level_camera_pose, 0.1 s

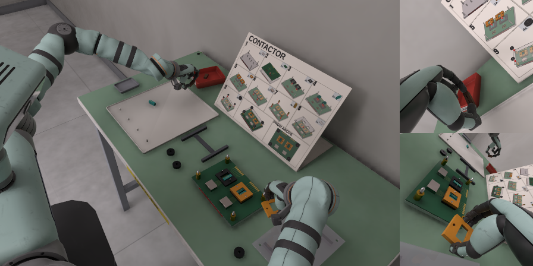R 193 708 442, 1 100 0, -28 0 96, 38, tips 12 14 104, 17 64 105, 4 65 106. L -30 694 972, 22 95 24, -64 33 -69, 15, tips 13 -20 91, 14 -57 91, 5 -38 53. Base. Camera 1647, 0 70 71, 100 0 0
R548677361501600500472500596038t500500500i500500500m500500500 L492674493522595524436533431015t500500500i500500500m500500500 B500500500

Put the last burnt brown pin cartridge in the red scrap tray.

R548677361500600500472500596023t503528492i500482496m501490497 L492674504525592530439539430000t501494498i501507498m500501500
